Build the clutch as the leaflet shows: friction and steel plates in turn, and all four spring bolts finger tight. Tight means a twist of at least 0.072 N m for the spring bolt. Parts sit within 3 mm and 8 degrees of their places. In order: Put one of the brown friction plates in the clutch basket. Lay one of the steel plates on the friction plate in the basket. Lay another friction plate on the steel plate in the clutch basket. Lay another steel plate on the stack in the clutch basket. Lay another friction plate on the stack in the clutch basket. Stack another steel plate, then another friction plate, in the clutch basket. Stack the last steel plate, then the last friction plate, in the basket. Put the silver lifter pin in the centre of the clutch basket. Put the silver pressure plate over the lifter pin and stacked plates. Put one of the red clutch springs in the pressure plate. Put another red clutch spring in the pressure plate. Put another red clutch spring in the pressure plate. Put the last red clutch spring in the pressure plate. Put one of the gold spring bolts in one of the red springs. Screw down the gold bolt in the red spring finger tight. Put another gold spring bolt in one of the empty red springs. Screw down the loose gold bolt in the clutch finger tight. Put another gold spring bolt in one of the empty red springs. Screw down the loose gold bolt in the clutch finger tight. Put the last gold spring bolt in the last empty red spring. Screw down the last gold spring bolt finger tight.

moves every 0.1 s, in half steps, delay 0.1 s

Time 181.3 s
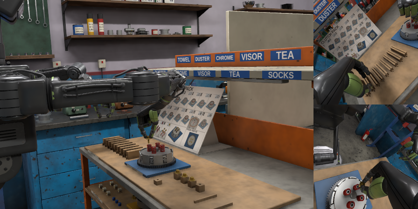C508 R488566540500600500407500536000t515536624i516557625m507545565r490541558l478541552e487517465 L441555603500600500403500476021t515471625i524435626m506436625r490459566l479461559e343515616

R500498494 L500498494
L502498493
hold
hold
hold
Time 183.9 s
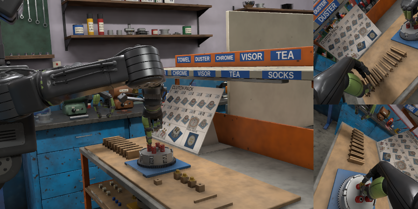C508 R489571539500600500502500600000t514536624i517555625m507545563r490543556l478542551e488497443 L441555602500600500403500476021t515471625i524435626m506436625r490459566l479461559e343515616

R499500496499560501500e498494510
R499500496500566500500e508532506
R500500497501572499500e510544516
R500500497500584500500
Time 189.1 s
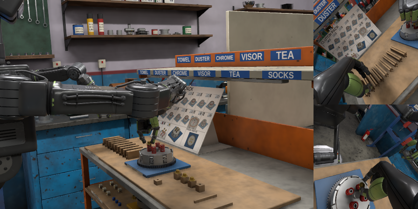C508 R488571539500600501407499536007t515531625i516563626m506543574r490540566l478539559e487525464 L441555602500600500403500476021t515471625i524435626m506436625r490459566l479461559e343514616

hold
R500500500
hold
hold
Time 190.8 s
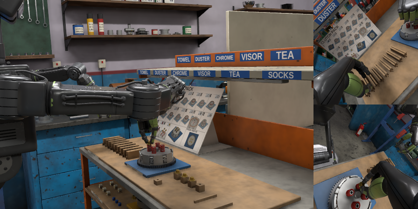C508 R489571540500600500416500554000t514535625i516555625m506543569r490540561l479540555e488525458 L441555602500600500403500476021t515471625i524435626m506436625r490459566l479461559e343514616

R500502497500594500500t503518493i502486494m500500497r500501498l500501498e509476428
R500502497501584501500t504519493i503485494m500500497r500501498l500501498
R500502497501578501500e502460459
R500502497500576500500m500501498r500501498l500501499
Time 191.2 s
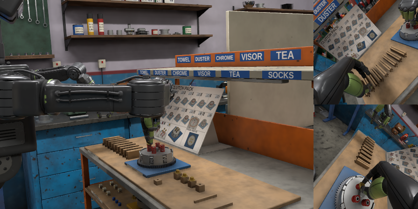C508 R489571540500600500476500597000t514535624i517554625m506544565r490541558l478541552e491518441 L441555602500600500403500476021t515471625i524435626m506436625r490459566l479461559e343514616

R499502496500574500500e499454490
R499502496500572500500
R499502496500574500500t506519493i501486494r499501499l500500499
R499502496500576500500
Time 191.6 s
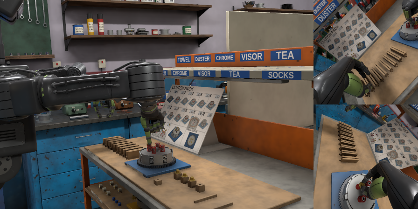C508 R489571539500600500531500595000t513536624i518554625m506545563r490542557l478542551e490510441 L441555602500600500403500476021t515471625i524435626m506436625r490459566l479461559e343515616

R499502496500584500500
R499502496500594500500
R497502497499604499500e491498586
R497502497499606499500
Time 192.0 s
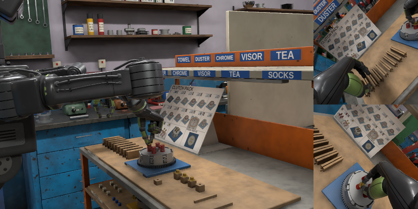C508 R489571539499600501577500564000t514536624i516555625m506545563r489543556l478542551e490511449 L441555602500600500403500476021t515471625i524435626m506436625r490459566l479461559e343515616

R497502497500606500500e479508594 L499498499
R497502497500606500500t507519493
R497502497497606500500e467500590
R497502497499606501500e460474588
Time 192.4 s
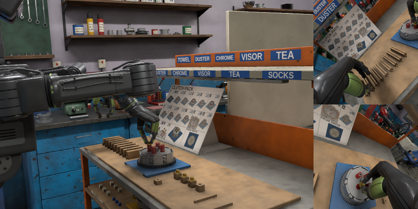C508 R489571539500600501599500489000t513536624i516555625m506545563r489543556l478542551e486512468 L441555602500600500403500476021t515471625i524435626m506436625r490459566l479461559e343514616

R496502498499606501500e454464582
R497502500500606500500
R497502500500606500500
R499502499500606500500e463516554
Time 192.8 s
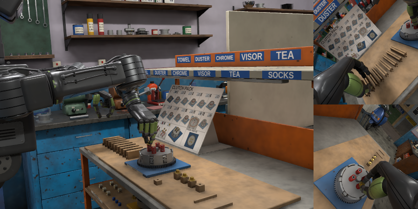C508 R489571539500600500561500421000t515536624i516555625m506545563r489543556l478542551e478508485 L441555602500600500403500476021t515471625i524435626m506436625r490459566l479461559e343514616

R499502499500584500500e468498542
R500500500500542500500
R499500499501512501500
R500502497
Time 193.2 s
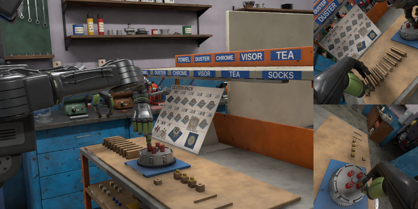C508 R489571539500600499507499400000t515536624i516556625m506545563r489543556l478542551e472510493 L441555602500600500403500476021t515471625i524435626m506436625r490459566l479461559e343514616

hold
R500500497501498499500t502510497i501492497
R500498497501492499500t500501500i500499500
R500498497500472500500t500498500i500502500
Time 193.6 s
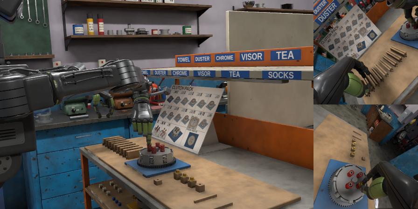C508 R488571539500600500508500400000t516536624i516556625m506545563r489543556l478542551e472510492 L441555602500600500403500476021t515471625i524435626m506436625r490459566l479461559e343514616

R502498496500436500500t500496500i499504500e519502476
R502498496500410500500t500495500i499505500m500500502r500499502l500499501
R500498497501402501500t500496500i499506500r500499504l501498504
R500496497500400500500t500498500m500499507l501497504
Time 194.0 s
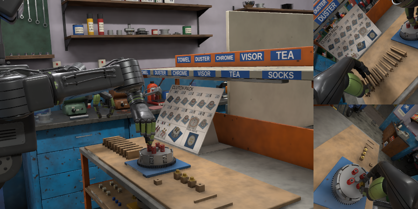C508 R489572539500600500549500413005t515532624i516560625m506545564r490542556l478542551e476509487 L441555602500600500403500476021t515471625i524435626m506436625r490459566l479461559e343514616

R500496497500400500500i500501500m500499504r500499506l501499505
R500498497500400500500m500498505e526468437
R500498497500400500500m500499504r500499505l500500503
R499498499500402500500t500501500r500500502
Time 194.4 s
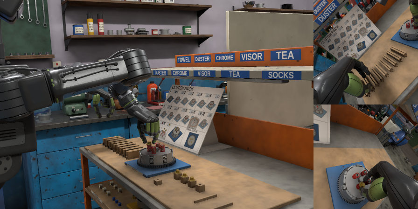C508 R489572539500600500596500472008t515530624i515563626m507543570r490541563l478539557e482502474 L441555602500600500403500476021t515471625i524435626m506436625r490459566l479461559e343514616

R500498500501402501500r500500502l500500502e523492420
R500498500501400501500m500501501
R501498499501400499500m500501501l501500501e516502415
R500498497500404500500m500501501
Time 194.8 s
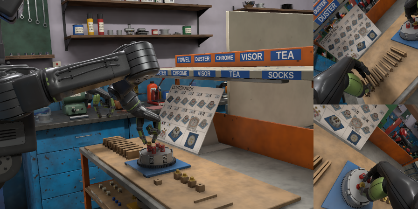C508 R489572539500600499584500555007t515531624i515563625m507543573r490540566l478539559e488500452 L441555602500600500403500476021t515471625i524435626m506436625r490459566l479461559e343514616

R500496497501414501500
R501500499501422501500e502504462
R501500499501430501500
R500496500501436501500
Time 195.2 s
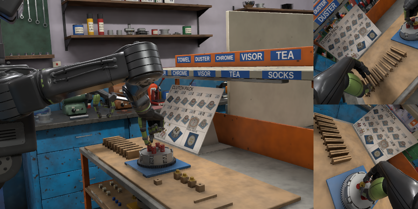C508 R489572539501600499534500594007t515531624i515563625m507543574r490540566l479539560e489501443 L441555602500600500403500476021t515471625i524435626m506436625r490459566l479461559e343515616

R500496500501438501500
R500498500501438501500e509562495
R500500497500432500500e510592504 Le503500500
R499500496500428500500e504596521
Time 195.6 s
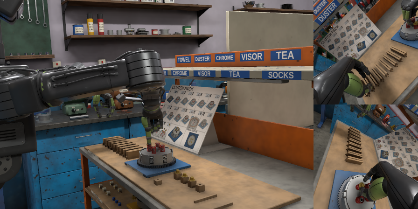C508 R489571540500600500493500600007t515531624i515563625m507543574r490540566l479539560e490508442 L441555602500600500403500476021t515471625i524435626m506436625r490459566l479461559e343515616

R499500496500418500500e498580547
R497500497500408500500
R497498500500402500500
R496502498501400499500
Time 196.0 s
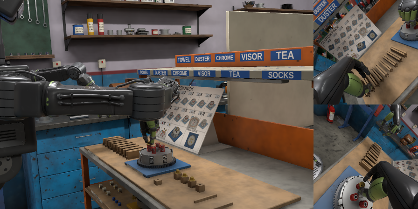C508 R489572539500600500429500571007t515531624i515563625m507544574r490540566l479539560e489525455 L441554602500600500403500476021t515471625i524435626m506436625r490459566l479461559e343515616

R497500497501428499500
R499498496499470499500
Rt499500500
hold
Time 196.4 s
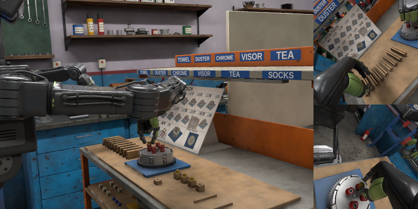C508 R489572540499600500407499536007t516531624i515563625m507544574r490540566l479539560e487525465 L441555602500600500403500476021t515471625i524435626m506436625r490459566l479461559e343515616

hold
hold
Rt500505500i500495500
R499498499
